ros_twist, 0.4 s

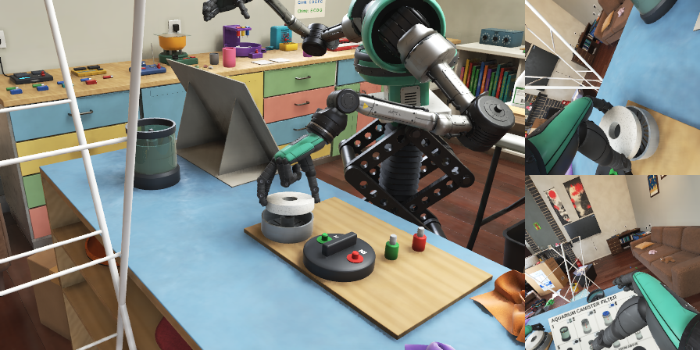R 520 -67 393, -14 85 -51, 97 22 12, 96, tips 15 -12 123, 21 106 124, 4 106 125, -13 107 122, -28 104 102. L 310 551 87, -4 29 -95, -98 -21 -3, 95, tips 15 6 124, 24 -104 125, 7 -103 126, -10 -42 56, -22 -41 51. Base. Camera 309 1463 526, 6 -92 -39, -100 -7 1

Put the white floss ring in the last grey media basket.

right_twist: {linear: {x: 0.000, y: 0.000, z: 0.000}, angular: {x: 0.00, y: 0.00, z: 0.00}}
right_gripper: {position: 0.096}
right_thumb: {thumb_x: 0.000, thumb_y: 0.000, thumb_z: 0.000}
right_index: {index_x: 0.000, index_y: 0.000, index_z: 0.000}
right_middle: {middle_x: 0.000, middle_y: 0.000, middle_z: 0.000}
right_ring: {ring_x: 0.000, ring_y: 0.000, ring_z: 0.000}
right_little: {little_x: 0.000, little_y: 0.000, little_z: 0.000}
left_twist: {linear: {x: 0.007, y: -0.005, z: -0.034}, angular: {x: 0.00, y: 0.00, z: 0.00}}
left_gripper: {position: 0.080}
left_thumb: {thumb_x: 0.000, thumb_y: 0.000, thumb_z: 0.000}
left_index: {index_x: 0.000, index_y: 0.000, index_z: 0.000}
left_middle: {middle_x: 0.000, middle_y: 0.000, middle_z: 0.000}
left_ring: {ring_x: 0.000, ring_y: 0.000, ring_z: 0.000}
left_little: {little_x: 0.000, little_y: 0.000, little_z: 0.000}
cmd_vel: {linear: {x: 0.000, y: 0.000}, angular: {z: 0.000}}
